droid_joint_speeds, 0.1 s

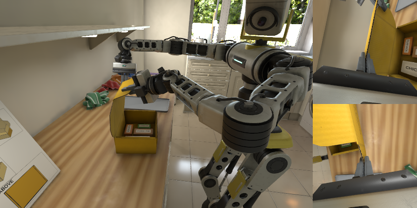R joints 92 26 -88 55 -76 84 -61, 591 -149 185, 3 29 -96, 100 0 3, 2. L joints 76 46 -82 117 21 -45 -14, 552 62 245, 82 -47 -33, -38 0 -93, 2. Torso joints 442. Base. Camera 448 740 487, -2 -92 -40, -100 1 2

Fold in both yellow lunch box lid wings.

[0.00, 0.00, 0.00, 0.00, 0.00, 0.00, 0.00, 1.00, -0.67, 0.00, 0.23, 0.05, -1.43, 0.15, 0.36, 1.00, 0.000, 0.000, 0.000, 0.00]
